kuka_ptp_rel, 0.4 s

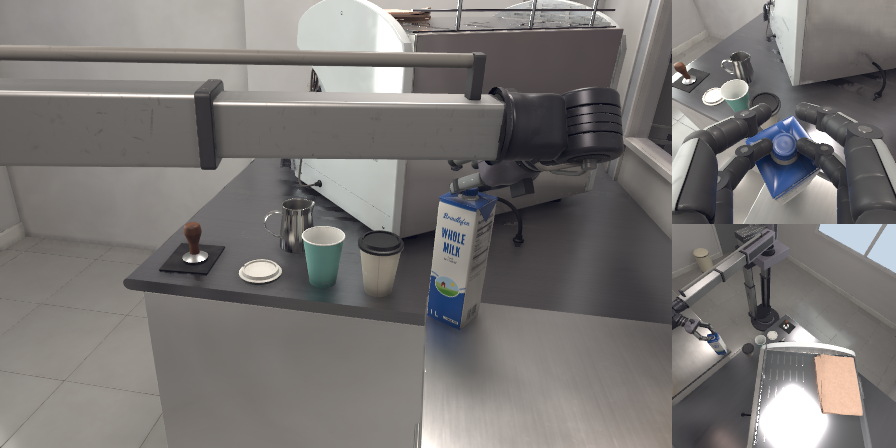R joints 77 237 276 58 -103 -8, 453 -872 256, 76 40 -52, 47 -88 1, 20, tips 18 -18 146, 18 18 147, -18 19 147, -18 -19 147. Torso joints 964. Camera -329 -797 519, 89 15 -42, 18 -98 2

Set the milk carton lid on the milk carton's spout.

PTP_REL {A1 0.04, A2 -6.7, A3 -6.8, A4 -0.54, A5 3.44, A6 2.28}
GRIP(20.2)
SET_middle({middle_x 0.0, middle_y -1.2, middle_z 0.0})
